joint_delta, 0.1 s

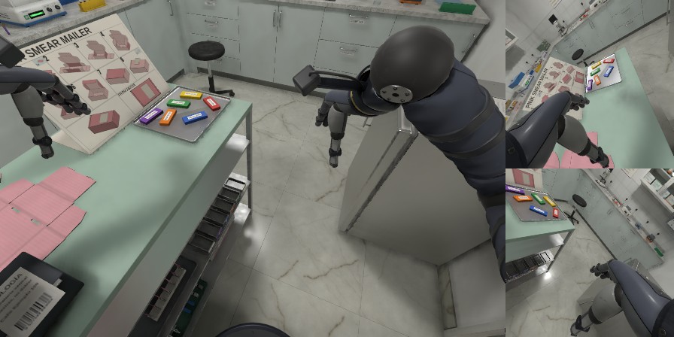R joints 69 37 -45 128 55 -115 64, 471 -149 1075, 0 0 -100, 100 0 0, 96, tips 15 -12 123, 21 106 124, 4 106 125, -13 107 122, -28 104 102. L joints 51 58 -8 124 67 -113 35, 451 337 1120, 0 0 -100, -100 0 0, 96, tips 15 12 123, 21 -106 124, 4 -106 125, -13 -107 122, -28 -104 102. Torso joints 672. Base. Head 0 49. Camera 128 0 1380, 66 0 -75, 0 -100 0

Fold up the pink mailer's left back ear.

R500500500501500499501500 L499501501501501500500500 B503500571 E500499
